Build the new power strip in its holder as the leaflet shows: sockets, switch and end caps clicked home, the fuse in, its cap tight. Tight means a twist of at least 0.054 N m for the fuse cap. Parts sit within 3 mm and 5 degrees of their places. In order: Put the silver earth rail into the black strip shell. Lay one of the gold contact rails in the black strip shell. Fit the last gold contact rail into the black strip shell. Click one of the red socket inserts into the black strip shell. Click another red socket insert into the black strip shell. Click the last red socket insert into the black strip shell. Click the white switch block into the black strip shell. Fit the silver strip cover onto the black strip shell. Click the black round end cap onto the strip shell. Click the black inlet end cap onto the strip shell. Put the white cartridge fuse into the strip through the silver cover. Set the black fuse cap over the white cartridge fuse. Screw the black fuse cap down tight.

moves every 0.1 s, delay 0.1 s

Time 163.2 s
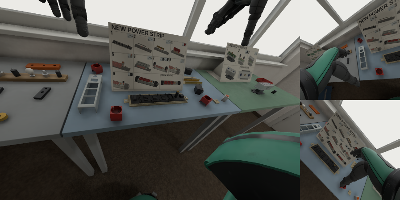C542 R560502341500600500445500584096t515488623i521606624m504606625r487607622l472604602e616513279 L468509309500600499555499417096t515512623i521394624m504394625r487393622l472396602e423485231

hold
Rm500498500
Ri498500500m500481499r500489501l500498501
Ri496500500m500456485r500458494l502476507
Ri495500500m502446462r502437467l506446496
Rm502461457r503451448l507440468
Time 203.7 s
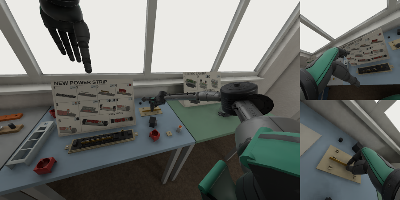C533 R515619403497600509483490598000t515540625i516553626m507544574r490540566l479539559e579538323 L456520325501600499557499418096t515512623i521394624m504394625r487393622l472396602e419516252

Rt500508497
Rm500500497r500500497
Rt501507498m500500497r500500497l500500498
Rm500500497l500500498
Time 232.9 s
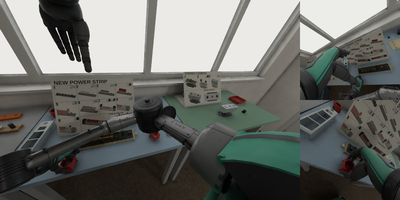C533 R424615301499600501485499599043t515518625i523576625m506575625r490540566l479539560e505554313 L456520324501600499557499418096t515512623i521394624m504394625r487393622l472396602e419516252

Rt500501500i500499500m500499500
Rt501510498i500497499m500497499r500500498l500500499
Rt501518496i500493498m500493497r500500497l501500497
Rt502522495i499490498m500490497r500500497
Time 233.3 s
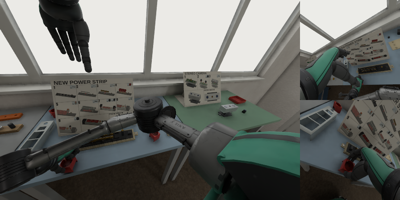C533 R424614301499600501485499599039t515519624i524574625m506573625r490540565l478539559e505554313 L456520324501600499557499418096t515512623i521394624m504394625r487393622l472396602e419516252

Rr500500497l501501497
Rt501521495i499488498m499489497r500500497
Rr500500497l500500498
Ri499489498r500500497l500500498
hold
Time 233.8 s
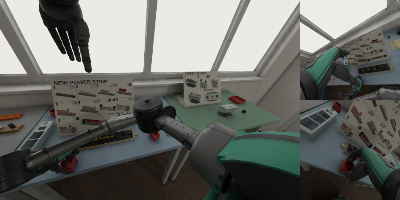C533 R424615301499600501485499599038t515520624i524573625m506573625r490540561l479540555e505554313 L456520324501600499557499418096t515512623i521394624m504394625r487393622l472396602e419516252

R500497501r500501497l500501498
R501484509500498499500
R503470519501497498500
R505466533501495497500r500501499l500501498
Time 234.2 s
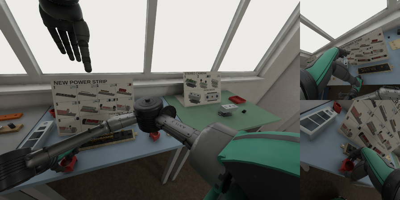C533 R425611304500600501484499599038t515520624i524573625m506573625r490541557l479541552e507551315 L456520324501600499557499418096t515512623i521394624m504394625r487393622l472396602e419516252

R507471544501494497500e519479516
R508480552502494496500e522482516
R508490551502494496500r499501499e520488512
R506509536501495497500e513500507
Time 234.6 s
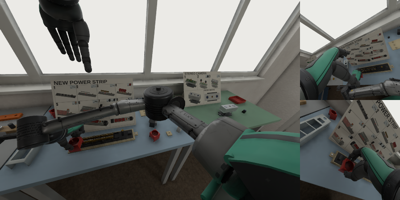C533 R427601319504600503477498597038t515520624i524573625m506573625r490541557l478542551e512545320 L456520324501600499557499418096t515512623i521394624m504394625r487393622l472396602e419516252

R503521518501497499500
R501520505
R500507501
hold
